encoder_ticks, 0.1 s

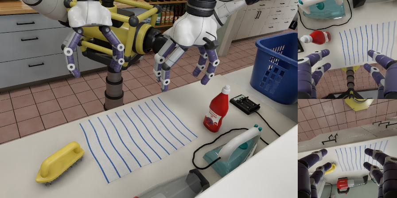R joints 127 -5 -85 79 -64 85 128, 534 258 208, 16 20 -97, -76 65 1, 139, tips 29 -87 234, 29 77 234, -29 77 234, -29 -77 234. L joints 11 135 9 108 -41 94 -23, 445 587 235, -2 0 -100, 74 -67 -2, 142, tips 29 88 235, 29 -79 235, -29 -79 235, -29 80 235. Torso joints 420. Camera 1107 713 630, -74 -28 -61, -43 90 11
3492,1991,1077,2950,1321,3014,3510,139,29,-87,234,29,77,234,-29,77,234,-29,-77,234,2171,3582,2149,3273,1576,3117,1784,142,29,88,235,29,-79,235,-29,-79,235,-29,80,235,420

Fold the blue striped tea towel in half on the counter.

3481,1995,1077,2994,1280,2943,3529,120,29,-77,234,29,65,234,-29,65,234,-29,-65,234,2125,3558,2178,3270,1544,3088,1826,124,29,79,235,29,-68,235,-29,-68,235,-29,69,235,421
